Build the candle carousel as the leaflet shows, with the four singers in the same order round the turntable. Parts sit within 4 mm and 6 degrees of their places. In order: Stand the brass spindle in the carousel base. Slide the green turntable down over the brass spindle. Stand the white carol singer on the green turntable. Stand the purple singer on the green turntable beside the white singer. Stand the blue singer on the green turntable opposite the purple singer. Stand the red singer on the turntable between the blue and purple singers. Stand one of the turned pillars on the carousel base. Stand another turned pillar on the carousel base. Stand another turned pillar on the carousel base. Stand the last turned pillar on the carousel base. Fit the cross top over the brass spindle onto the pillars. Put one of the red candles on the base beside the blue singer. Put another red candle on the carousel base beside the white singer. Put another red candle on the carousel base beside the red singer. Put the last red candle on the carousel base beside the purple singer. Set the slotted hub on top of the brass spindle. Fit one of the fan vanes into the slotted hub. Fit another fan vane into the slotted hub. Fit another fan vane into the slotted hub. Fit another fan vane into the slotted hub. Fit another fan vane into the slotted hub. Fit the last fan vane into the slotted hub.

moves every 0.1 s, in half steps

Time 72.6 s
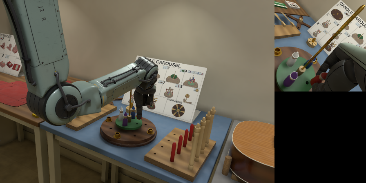C519 R512603474501600505513495599007t519536648i522572650m508554576r486551568e458553376

R485520507501482502500
R496522500
R499516498t503510498r500501499
R500506500
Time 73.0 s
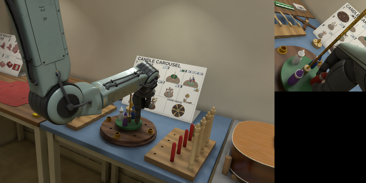C519 R511607475501600505506495600007t520536648i522572650m508554576r486551567e459553376

hold
hold
hold
R501504502
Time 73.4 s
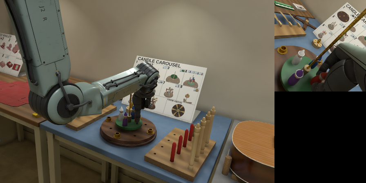C519 R511608475500600505506495600007t521536649i522572650m508554576r486552567e459553376

R502506506
R500506504
R501508502
R500508500
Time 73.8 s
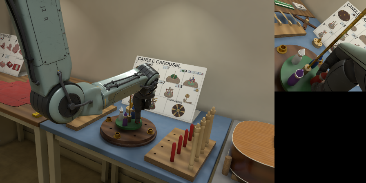C519 R511609476500600505506495600007t521536649i522572650m508554576r486552567e459553377

R500508500
R500508500
R500508500
hold
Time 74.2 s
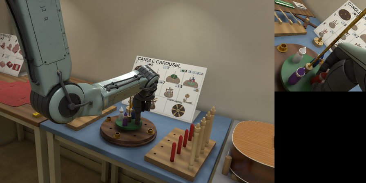C519 R511611476500600505506495600007t521536649i522572650m508554576r486552567e459553377

hold
hold
Rt500505499i500495499
R498498501t500499500i500499500
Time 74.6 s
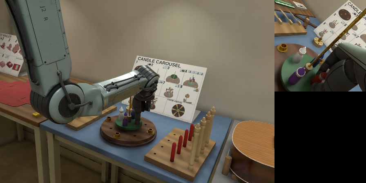C519 R511611476500600505506495600008t521536649i522573651m508554576r486552567e459553377

Ri500501500
Rt500499500
Ri500501500
Rt500499500i500501500
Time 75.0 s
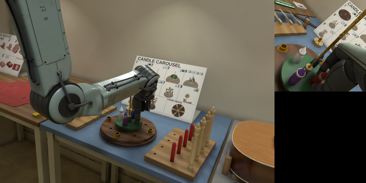C519 R511611476500600505506495600010t521534649i522574651m508554576r486552567e459553377

Rt500495500i499505500m500500501r500500501
R500496500t500491500i499510499m500501504r500498506
R499484498t499493500i498509499m500499508
R499470498t499497500m500496507r500499506
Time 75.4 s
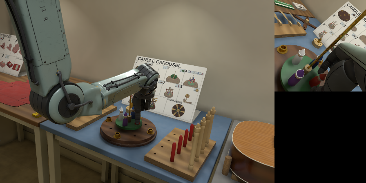C519 R511608476500600505506495600022t520527649i520583650m508553582r486550572e459553377

R499452498t499501500m500499507r500499506
R501442497m500500506r500499506
R506446491r500499505
R516454480
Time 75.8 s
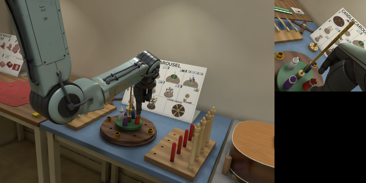C519 R511597474501600505506495600021t519528649i520584650m508552589r486549579e459553377

R534458460500498500500
R550456440m500500501
R562456423
R569458411
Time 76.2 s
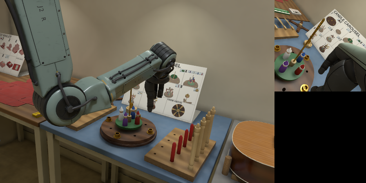C519 R523587460501600506505494600021t519528649i520584650m508552589r486549580e461553375

R573460406
R573462406
R574466408497498499500
R574468408
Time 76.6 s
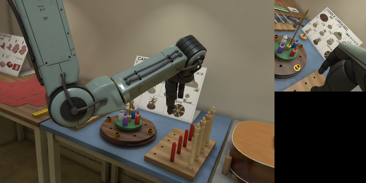C519 R539579439501600506504494600021t519528649i520584650m508552589r486549580e467552373

R571470407
R566472411
R558478423
R549486436
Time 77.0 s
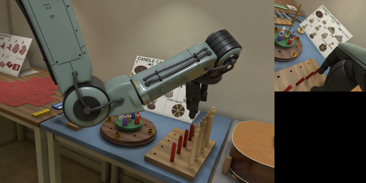C519 R553573421501600506504494600021t519528649i520584650m508552589r486549580e478550371

R537498453
R526506470
R512516485
R504522495
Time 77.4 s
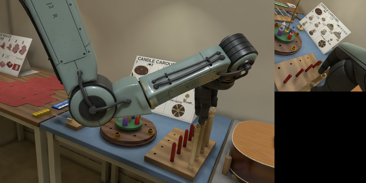C519 R557576415501600506504494600021t519528649i520584650m508552589r486549580e482549369

R500516500
hold
R500500500
R500500500500498500500
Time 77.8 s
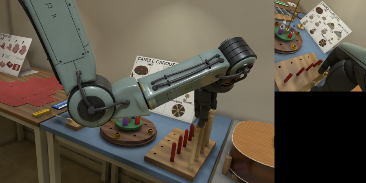C519 R557577415501600505504495600021t519528649i520584650m508552589r486549580e481549369

hold
R500500500
R500502500
R500510500500502500500
R502520499
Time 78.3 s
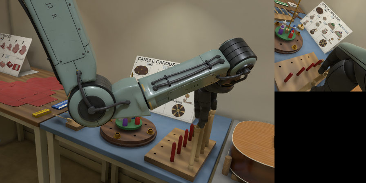C519 R557577415501600505503495600021t519528649i520584650m508552589r486549580e481549369

R502528499
R500528500
R500524500
R498518501t500503500i500499500
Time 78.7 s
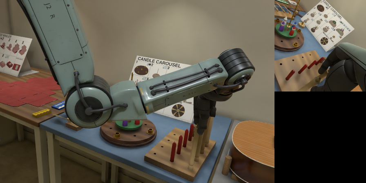C519 R558584415501600505504495600021t519528649i520584650m508552589r486549580e480549369

R497510499t500506500i500496500
R497504499
R500502500t500505500i500496500
Rt500505500i501495500
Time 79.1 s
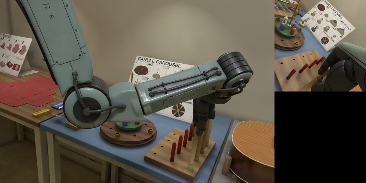C519 R557585415501600505504495600013t520534649i520581650m508552589r486549580e479549369

hold
Rt500505500i501495500
Rt500505500i500496500
Rt500505500i500496500
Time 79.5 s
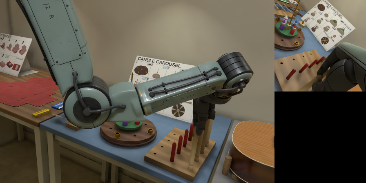C519 R557585415501600505504495600005t520539649i521576650m508552589r486549580e479549369

Rt500501500i499500500
Rt500504498i500495498m500500499r500500499
R500496500t501509497i502490497m500500496r500500496
R500490500t501513496i502487496
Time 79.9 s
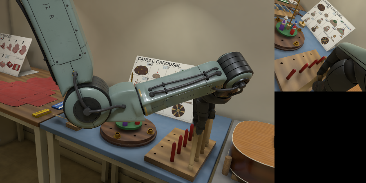C519 R557585415501600505504495600003t520541649i521574650m508552588r486549578e479549369

R500480500i502489497m500500496r500500496
R500468500m500500496r500500497
R499458506m500500496r500500497
R496452517m500500496r500501497
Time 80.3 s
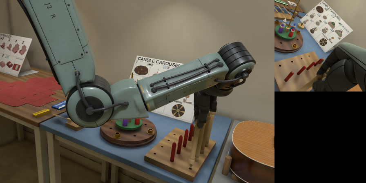C519 R557580415501600505504495600003t520541649i521574650m508553584r487549574e481549369

R492440536499502498500m500500496r500501497
R487430554498502494500
R480428572500502493500m500500496r500501497
R472432586500504493500
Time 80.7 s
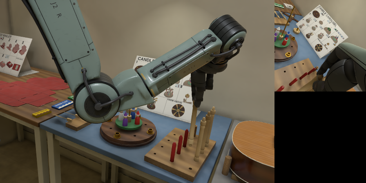C519 R555564426505600505505495600003t520541649i521574650m508553579r486550570e483548374

R462448597500504496500
R455468604501504497500m500501498r500501498
R447488607
R440500607502502499500
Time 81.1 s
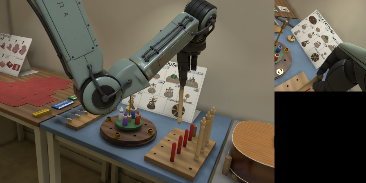C519 R545556449508600504508496600003t520541649i521574650m508554576r486551568e481547382

R437508602502504499500
R433514597503504501500
R430516594502504503500
R430516594
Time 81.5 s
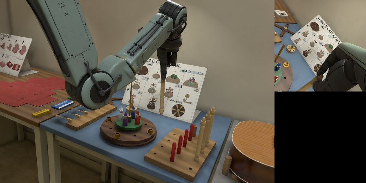C519 R530558471507600503511496599003t519541649i521574650m508554575r486551567e475547390

R430518594503502501500
R427524591502504503500
R422530585502504503500
R418532573502504503500
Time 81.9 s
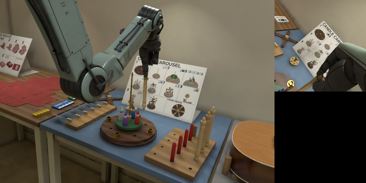C519 R514563492505600503514496599003t519541648i521574650m508554575r486551567e470547396

R421538548503504505500
R427544523503502505500
R441544504
R459542495502502503500
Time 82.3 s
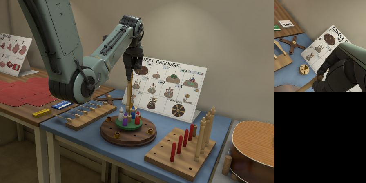C519 R497572499503600504516496599003t519541648i521574650m508554575r486551567e463549395

R479538497
R494530499
R500516500
hold
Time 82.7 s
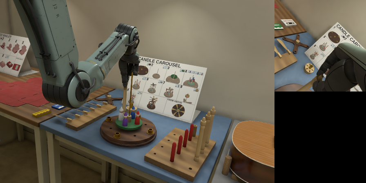C519 R495578498501600504517496598003t519541648i521574650m508554575r486551567e461550391

hold
hold
R500502500
R499506503
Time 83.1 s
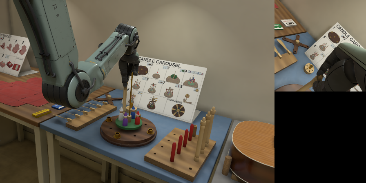C519 R495578498501600505517495598003t519541648i521574650m508554575r486551567e461550391

R499508503
R499508503
R500510500t502512497
R500510500
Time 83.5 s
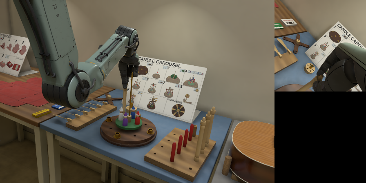C519 R495580499501600504517496598003t520541649i521574650m508554575r486551567e461550391

R499508498502500499500
R498508497
R498510497502500499500
R499508498
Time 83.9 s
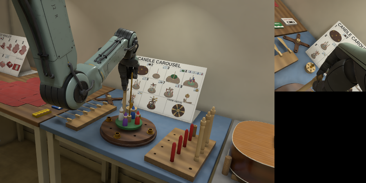C519 R494582498502600505517495598003t520542649i521574650m508554575r486551567e460550390

R500504500502500499500
hold
hold
hold
R500498500t501506498i500494498
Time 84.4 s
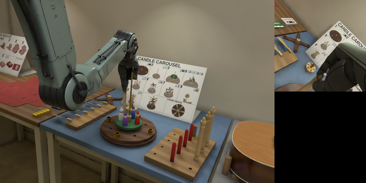C519 R494583498502600506517494598003t520542649i521574650m508554575r486551567e460551389

Rt500499500i500499500
R500498500i500501500
hold
Rt500499500i500501500
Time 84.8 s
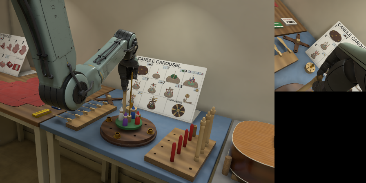C519 R494583498502600506517494598006t520540649i521576650m508554575r486551567e460551389

Ri500501500
Rt500495500i499505500m500500501r500500501
R500496500t500490500i499508500m500500502r500498506
R500484500m500498509r500499506
